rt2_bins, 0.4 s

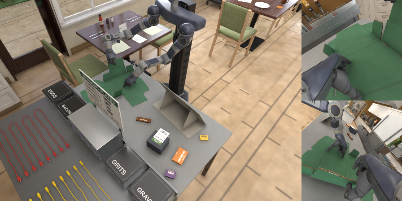R 575 -143 916, 5 17 -98, 28 94 17, 28, tips 15 14 108, 17 71 108, 6 43 74, -10 40 66, -21 39 59. L 546 38 794, 0 -24 -97, -100 2 -1, 68, tips 10 12 123, 16 -99 126, 6 -44 73, -9 -41 64, -21 -39 59. Base. Camera 1173 1198 2035, -40 -53 -75, -80 60 0

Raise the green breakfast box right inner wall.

0 124 119 128 121 130 142 255 130 146 123 130 118 122 129 128 124 128 128 125 129 128 126 128 128 128 128 128 128 81 128 128 128 128 128 128 128 128 128 128 128 128 128 128 128 128 128 128
